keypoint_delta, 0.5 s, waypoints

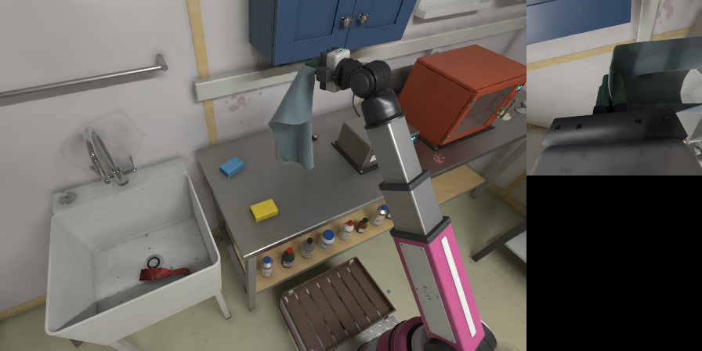R 147 337 712, -60 20 78, 15 98 -13, 2. Camera 1784, 2 75 66, 100 -3 0

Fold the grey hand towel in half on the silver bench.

R656533529474507476474498478
